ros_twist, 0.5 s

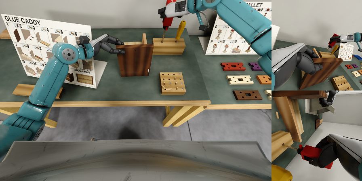R 716 -161 1029, 77 1 -64, -1 100 0, 35, tips 14 20 124, 19 70 125, 4 71 125. L 527 56 993, -2 -90 -44, -100 0 4, 11, tips 15 -33 124, 20 -59 125, 4 -60 125. Base. Head 0 62. Camera 125 0 1365, 47 0 -88, 0 -100 0

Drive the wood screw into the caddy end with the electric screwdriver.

right_twist: {linear: {x: -0.002, y: 0.001, z: 0.026}, angular: {x: 0.00, y: 0.00, z: 0.00}}
right_gripper: {position: 0.020}
right_thumb: {thumb_x: 0.000, thumb_y: 0.000, thumb_z: 0.000}
right_index: {index_x: 0.000, index_y: 0.000, index_z: 0.000}
right_middle: {middle_x: 0.000, middle_y: 0.000, middle_z: 0.000}
left_twist: {linear: {x: 0.000, y: 0.000, z: 0.000}, angular: {x: 0.00, y: 0.00, z: 0.00}}
left_gripper: {position: 0.000}
left_thumb: {thumb_x: 0.000, thumb_y: 0.000, thumb_z: 0.000}
left_index: {index_x: 0.000, index_y: 0.000, index_z: 0.000}
left_middle: {middle_x: 0.000, middle_y: 0.000, middle_z: 0.000}
cmd_vel: {linear: {x: 0.000, y: 0.000}, angular: {z: 0.000}}
head: {pan: 0.00, tilt: 0.00}
